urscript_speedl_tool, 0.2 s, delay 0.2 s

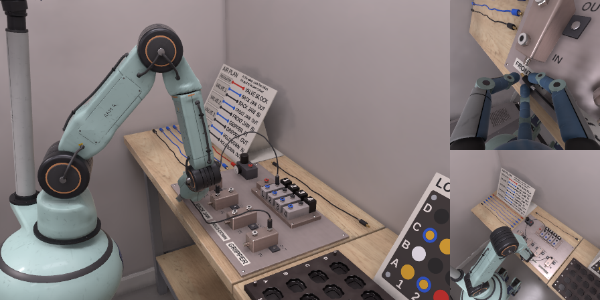R -131 734 1206, -26 65 72, 22 76 -61, 16, tips 0 -19 147, 13 8 149, -12 7 149. Camera 755, -1 44 90, 100 2 0

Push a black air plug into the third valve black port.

speedl(in_tool([-0.042, -0.025, -0.091, -0.28, -0.08, -0.07]), a=5)
rq_move(231)
set_thumb([0.000, 0.000, 0.000])
set_index([0.000, 0.000, 0.000])
set_middle([0.000, 0.000, 0.000])
